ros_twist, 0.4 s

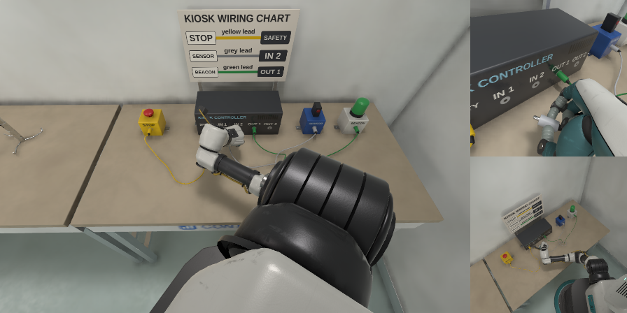R 374 -532 68, 39 -17 -90, -40 -91 -1, 1, tips 18 36 106, 18 59 108, 6 45 63, -10 43 56, -22 42 50. Base. Head -57 53. Camera 32 -67 727, 33 -50 -80, -84 -55 0

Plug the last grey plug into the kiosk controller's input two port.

twist: {linear: {x: -0.047, y: -0.093, z: -0.064}, angular: {x: -0.01, y: 0.00, z: -1.07}}
gripper: {position: 0.000}
thumb: {thumb_x: 0.000, thumb_y: 0.000, thumb_z: 0.000}
index: {index_x: 0.000, index_y: 0.000, index_z: 0.000}
middle: {middle_x: 0.000, middle_y: 0.000, middle_z: 0.000}
ring: {ring_x: 0.000, ring_y: 0.000, ring_z: 0.000}
little: {little_x: 0.000, little_y: 0.000, little_z: 0.000}
cmd_vel: {linear: {x: 0.000, y: 0.000}, angular: {z: 0.000}}
head: {pan: 0.00, tilt: 0.00}
